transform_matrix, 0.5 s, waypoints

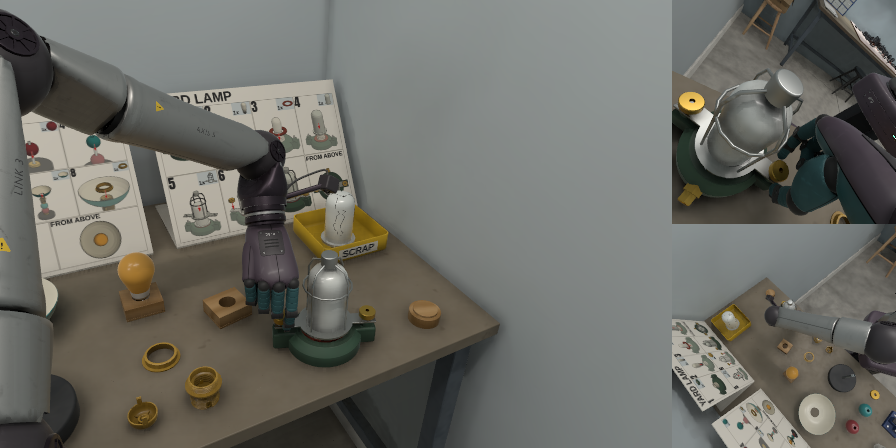R 487 48 61, 0 0 -100, -72 -69 0, 17, tips 12 25 125, 19 70 125, 7 45 69, -10 41 62, -21 41 56. Camera 6 -278 558, 77 39 -50, 48 -87 6
matrix: 0.695 -0.719 0.001 0.487 -0.719 -0.695 0.000 0.048 0.000 -0.001 -1.000 0.061; gripper: 0.017; thumb: 0.012 0.025 0.125; index: 0.019 0.070 0.125; middle: 0.007 0.045 0.069; ring: -0.010 0.041 0.062; little: -0.021 0.041 0.056

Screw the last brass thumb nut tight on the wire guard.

matrix: 0.706 -0.709 0.003 0.487 -0.709 -0.706 0.006 0.048 -0.002 -0.006 -1.000 0.062; gripper: 0.000; thumb: 0.005 0.042 0.124; index: 0.026 0.052 0.123; middle: 0.007 0.045 0.068
